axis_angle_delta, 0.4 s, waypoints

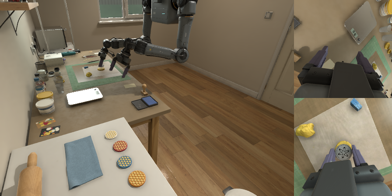R 495 -377 56, 37 -12 -92, -32 -95 0, 54. L 503 146 155, 47 -5 -88, 55 -77 33, 94. Base. Camera 834 1180 572, -42 -76 -50, -88 48 1

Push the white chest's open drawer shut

right position: 0.3 -0.2 -2.1; rotation: 0.31 0.59 -0.74 0.7; gripper: 8.0
left position: 0.0 0.0 0.0
base: 0.0 0.0 0.0
